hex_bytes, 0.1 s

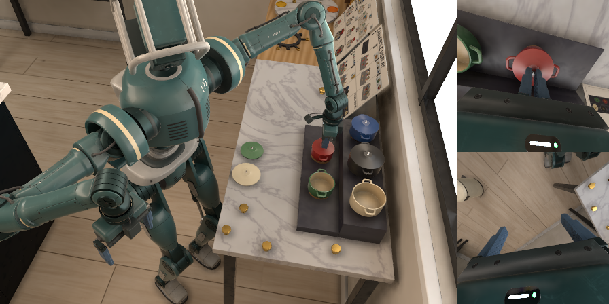R -223 836 459, 0 100 0, 63 0 78, 110. L 373 1113 1024, 0 100 0, 18 0 98, 7. Base. Camera 1216, 1 75 66, 100 -1 0

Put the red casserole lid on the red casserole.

800800800800800800000800800800800800800C88800800800
